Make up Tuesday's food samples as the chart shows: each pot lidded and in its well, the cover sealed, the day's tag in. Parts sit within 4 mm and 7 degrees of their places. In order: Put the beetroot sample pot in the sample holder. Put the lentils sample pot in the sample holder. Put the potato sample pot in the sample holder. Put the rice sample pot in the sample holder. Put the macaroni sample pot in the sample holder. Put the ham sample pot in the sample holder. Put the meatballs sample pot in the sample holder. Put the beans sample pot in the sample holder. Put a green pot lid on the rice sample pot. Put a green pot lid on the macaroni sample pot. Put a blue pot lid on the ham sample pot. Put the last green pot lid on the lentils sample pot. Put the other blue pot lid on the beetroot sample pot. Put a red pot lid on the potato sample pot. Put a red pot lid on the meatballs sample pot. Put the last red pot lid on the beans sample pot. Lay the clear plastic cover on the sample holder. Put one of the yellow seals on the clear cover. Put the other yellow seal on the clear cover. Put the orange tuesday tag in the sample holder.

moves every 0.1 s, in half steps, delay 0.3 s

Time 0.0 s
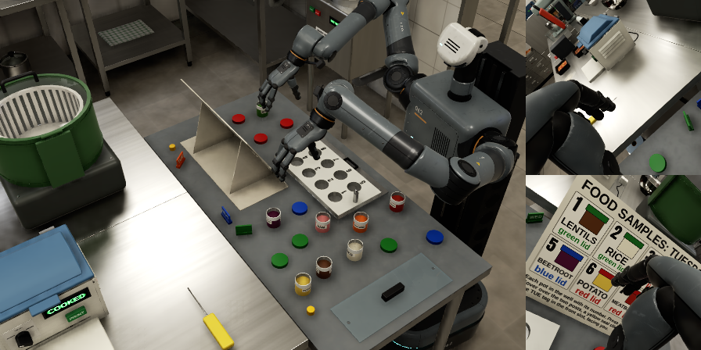C543 R505780635500600501410501457096t517487622i529606624m506607625r482607621e599723698 L512754529499600500590501543096t517513622i529394623m506393625r482393621e603736492

hold
B495500500
B482500500
B466500500
B455500500
B452500499
B458500499
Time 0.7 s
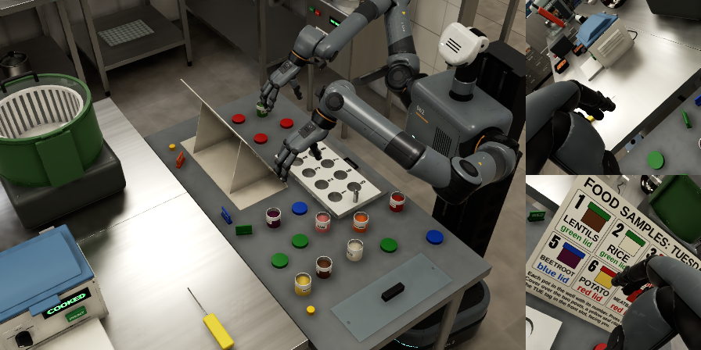C543 R508781636501600501410502457096t517487622i529606623m506607625r482607621e602723700 L514755530500600500590500544096t517513622i529394623m506393625r482393621e606736493

B472500499
hold
hold
hold
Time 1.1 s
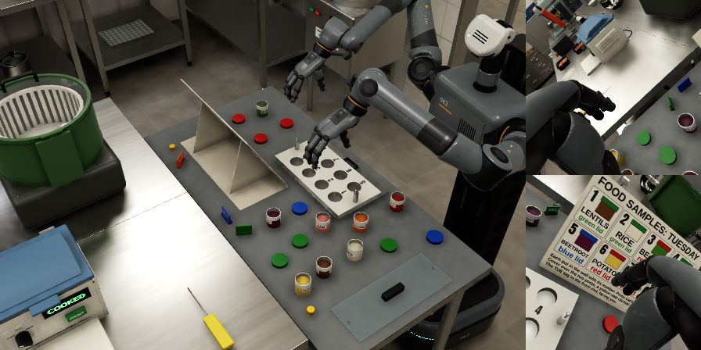C543 R528779646500600500410500457096t517487622i529606623m506607625r482607621e619723708 L535752540498600500590502543096t517513622i529394623m506393625r482393621e623736501

hold
hold
hold
hold
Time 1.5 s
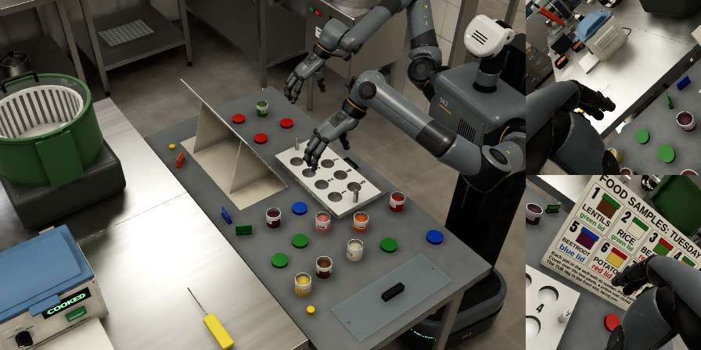C543 R527780645501600501410501457096t517487622i529606623m506607625r482607621e622723709 L533754539499600500590501543096t517513622i529394623m506393625r482393621e625737502

hold
hold
Lr500504501
Lr502523500
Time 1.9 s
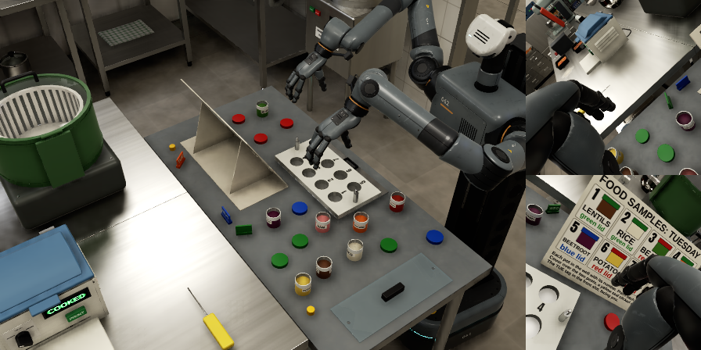C543 R528780646500600501410501457096t517487622i529606623m506607625r482607621e622723709 L534754540499600500590501543096t517513622i529394623m506393625r482393621e625736502

Lr505557482
Lr505560457
Lr503541450
hold
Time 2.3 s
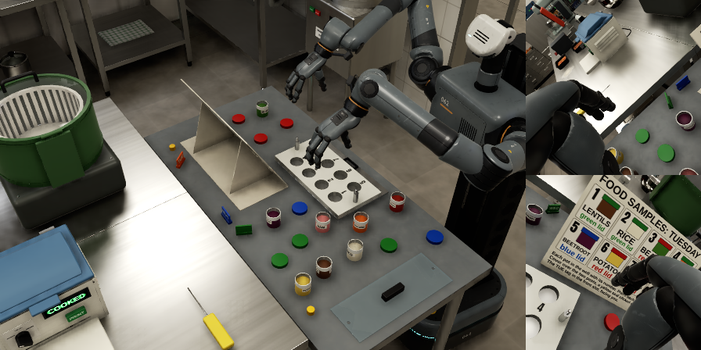C543 R528780646500600501410501457096t517487622i529606623m506607625r482607621e622723709 L534754540499600500590501543096t517513622i529394623m506393625r483407622e625736502

hold
Lr500500494
Lr500499496
Rr500497501 L500500500
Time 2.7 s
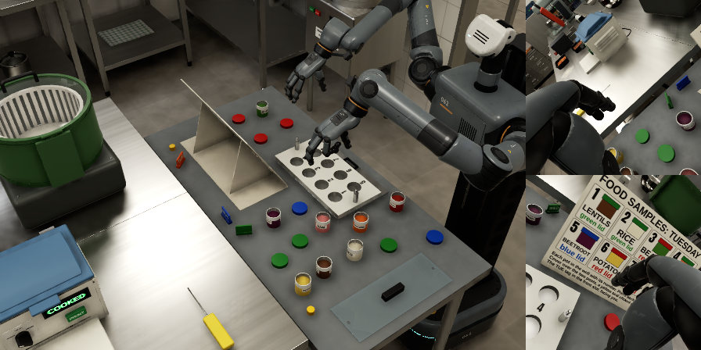C543 R528780646501600501410501457096t517487622i529606623m506607625r482607621e622723709 L534754540499600500590501543096t517513622i529394623m506393625r487460572e625736502

Rr502477499
Rr505443481
Rr505439456
Rr503459450
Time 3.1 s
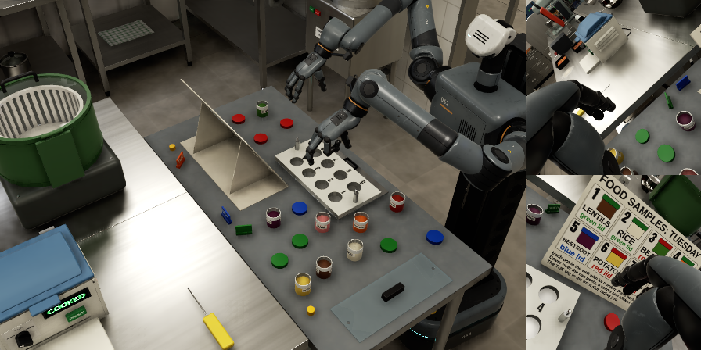C543 R528780646501600501410501457096t517487622i529606623m506607625r482605622e622723709 L534754540499600500590501543096t517513622i529394623m506393625r487460567e625736502

hold
Rr500498488
Rr500500495
R497500505t500504501i500497501m500496500r500501496 L496504501t500496501i500503501m500504500
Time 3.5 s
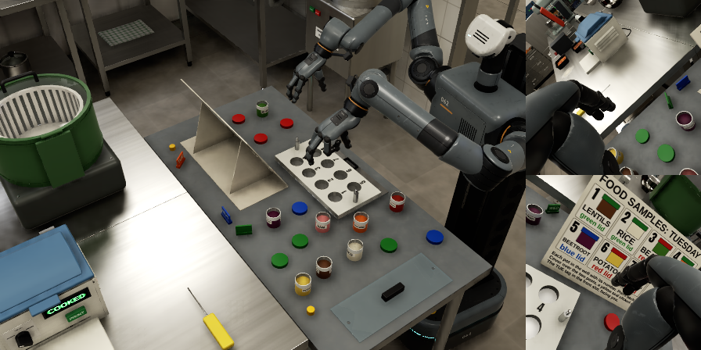C543 R528780646501600501410501457096t517487622i529606623m506607625r487540577e622723709 L534754540499600500590501543096t517513622i529394623m506393625r487459567e625736502

R487506520t500509502i499491501m500491500 L486520504500504500500t500491502i499509501m500509500
R474514536t500511501i499489501m500488500 L475538508500508500500t500489501i499511501m500512500
R464524551i499488500m500488500 L466552511500512500500i499512500m500512500
R458528560t500505500i500496500m500495500 L458560513500514500500t500495500i500504500m500505500
